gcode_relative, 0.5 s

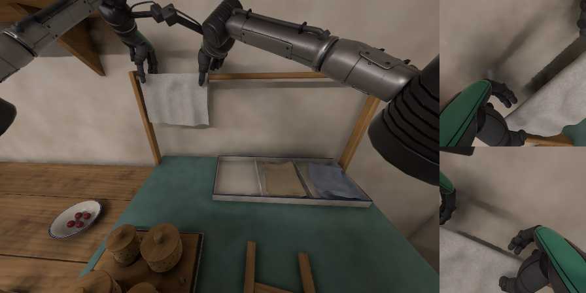R 673 196 366, 39 40 -83, 88 12 47, 48, tips 15 16 125, 23 79 126, 6 78 125, -10 40 66, -22 39 59. L 651 380 366, 8 19 -98, -99 -13 -11, 48, tips 15 -15 124, 23 -78 125, 6 -78 125, -10 -40 66, -21 -39 60. Base. Head 13 24. Camera 147 20 428, 83 20 -52, 22 -98 -3

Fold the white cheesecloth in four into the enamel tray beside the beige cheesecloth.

T1 G91 G1 X0.2 Y0.6 Z-0.6 A0.0 B-0.2 C0.0 S47.7
T2 G91 G1 X-0.4 Y0.0 Z-1.6 A0.0 B0.0 C0.0 S48.0
